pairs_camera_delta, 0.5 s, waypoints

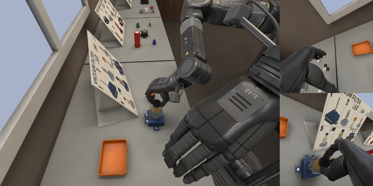R 69 40 606, 3 67 74, -86 -36 36, 25, tips 15 26 124, 19 67 125, 9 67 125, -10 43 56, -22 42 51. L 102 86 264, 3 67 74, 91 -33 26, 96, tips 15 12 123, 21 -106 124, 4 -106 125, -13 -107 122, -28 -104 102. Camera 1457, -3 -67 -74

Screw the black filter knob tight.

R: position x=+0 y=+2 z=-1 rotation rx=+0.3 ry=+6.4 rz=+6.9 grip=-18 thumb thumb_x=+7 thumb_y=+48 thumb_z=-26 index index_x=+0 index_y=-28 index_z=-11 middle middle_x=-5 middle_y=-25 middle_z=-12 ring ring_x=+0 ring_y=+0 ring_z=+0 little little_x=+1 little_y=-1 little_z=+1 | L: position x=+0 y=+1 z=+0 rotation rx=+0.1 ry=+0.1 rz=-0.1
